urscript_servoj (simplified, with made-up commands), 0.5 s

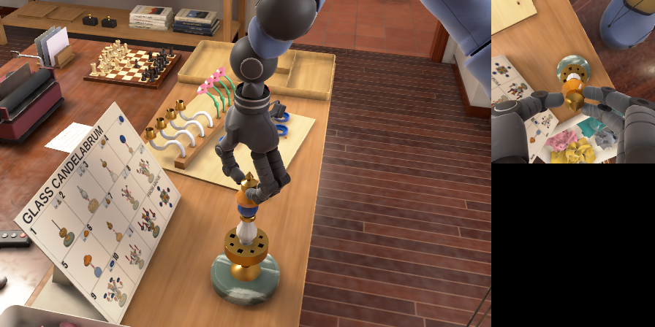R joints -23 130 27 123 -67 28 41, 602 -425 255, 1 0 -100, -26 97 0, 28, tips 0 -26 158, 15 24 160, -15 24 160. Torso joints 579. Base. Camera 961 223 861, -38 -71 -59, -89 46 3
servoj([-0.4006, 2.2644, 0.4659, 2.1410, -1.1657, 0.4901, 0.7125])
rq_move(209)
set_thumb([0.000, -0.026, 0.158])
set_index([0.015, 0.024, 0.160])
set_middle([-0.015, 0.024, 0.160])
set_torso([0.579])
set_base([0.000, 0.000, 0.0000])

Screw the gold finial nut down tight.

servoj([-0.3733, 2.3070, 0.4060, 2.1454, -1.1025, 0.4997, -0.2208])
set_index([0.015, 0.025, 0.160])
set_middle([-0.015, 0.024, 0.159])
